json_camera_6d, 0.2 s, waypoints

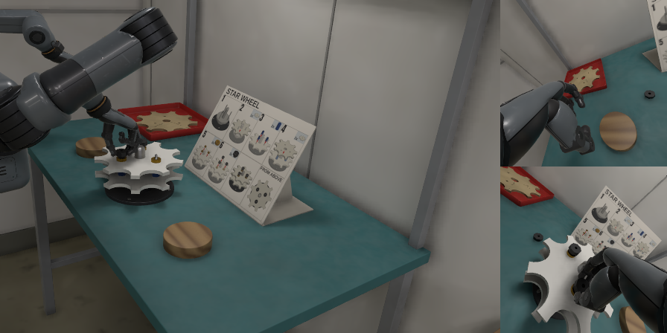R -359 -46 1351, -9 91 41, 85 -14 50, 24, tips 15 26 123, 25 67 125, 6 66 124, -13 41 59. L -556 -247 1574, 3 94 35, -53 31 -79, 21, tips 17 -21 107, 26 -72 109, 6 -44 75, -13 -41 66. Base. Camera 1539, 9 -91 -41
{"right": {"position": [-0.359, -0.046, 1.351], "rotation": [-0.515, -0.390, 0.763, 0.853, -0.143, 0.502], "gripper": 0.024, "thumb": [0.015, 0.026, 0.123], "index": [0.025, 0.067, 0.125], "middle": [0.006, 0.066, 0.124], "ring": [-0.013, 0.041, 0.059]}, "left": {"position": [-0.556, -0.247, 1.574], "rotation": [0.849, 0.158, -0.504, -0.527, 0.314, -0.790], "gripper": 0.021, "thumb": [0.017, -0.021, 0.107], "index": [0.026, -0.072, 0.109], "middle": [0.006, -0.044, 0.075], "ring": [-0.013, -0.041, 0.066]}, "base": [0.000, 0.000, 0.000]}

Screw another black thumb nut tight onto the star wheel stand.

{"right": {"position": [-0.358, -0.044, 1.351], "rotation": [-0.509, -0.390, 0.767, 0.856, -0.140, 0.497], "gripper": 0.010, "thumb": [0.020, 0.050, 0.115], "index": [0.024, 0.053, 0.121], "middle": [0.006, 0.055, 0.120], "ring": [-0.013, 0.042, 0.057]}, "left": {"position": [-0.555, -0.248, 1.575], "rotation": [0.849, 0.157, -0.504, -0.527, 0.314, -0.790], "gripper": 0.021, "thumb": [0.017, -0.020, 0.107], "index": [0.026, -0.073, 0.109], "middle": [0.006, -0.044, 0.074], "ring": [-0.013, -0.041, 0.066]}, "base": [0.000, 0.000, 0.000]}
